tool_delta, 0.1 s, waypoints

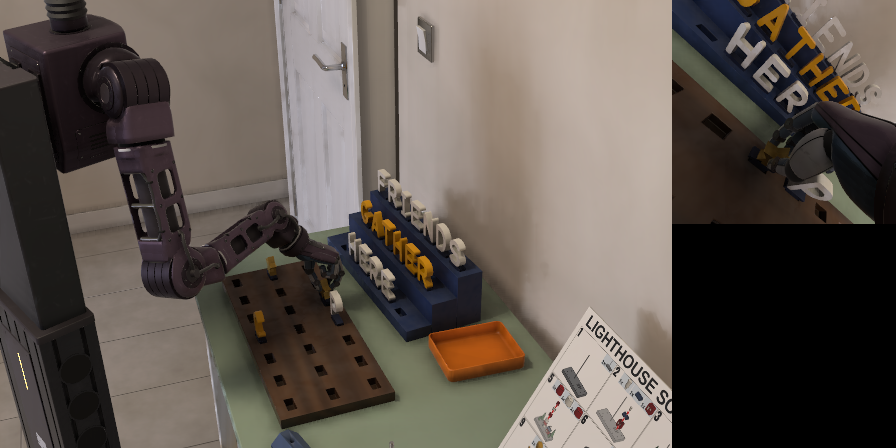R -65 1001 1553, 8 99 -8, 95 -5 32, 8, tips 13 26 105, 24 45 105, 4 47 105, -8 33 49, -17 33 44. Base. Camera 1063, -2 48 87, 100 4 0

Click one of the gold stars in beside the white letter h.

R498501479500501500492t504530486i493487494m500488494r499501498l500501499 B499500500
